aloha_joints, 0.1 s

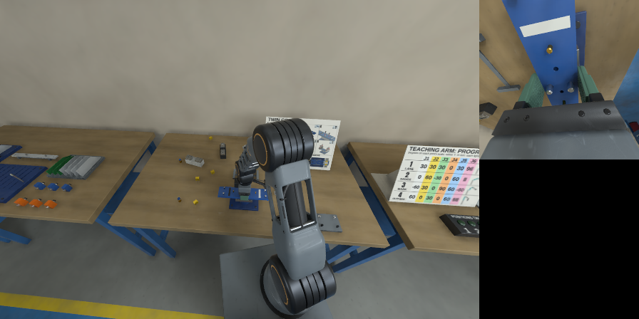R joints -8 31 121 -1 28 113, 441 53 83, 0 -1 -100, -97 24 -1, 58. Torso joints 585. Base. Head -10 46. Camera 20 153 763, 68 -12 -72, -17 -98 0
[-0.142, 0.537, 2.106, -0.017, 0.495, 1.970, 0.62, 0.585, 0.000, 0.000, 0.000, -0.175, 0.803]

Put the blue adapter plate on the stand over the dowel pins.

[-0.141, 0.541, 2.105, -0.019, 0.492, 1.973, 0.72, 0.585, 0.000, 0.000, 0.000, -0.172, 0.804]
